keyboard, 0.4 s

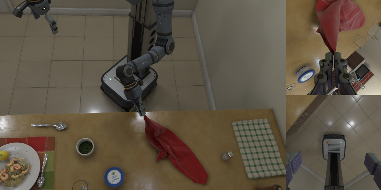R -342 794 718, 0 100 0, -75 0 66, 106. L 89 1115 470, 42 65 -63, 77 -62 -13, 1. Camera 1295, 7 89 45, 100 -8 0

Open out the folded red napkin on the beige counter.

L> a30 f43 w25 i2 j2
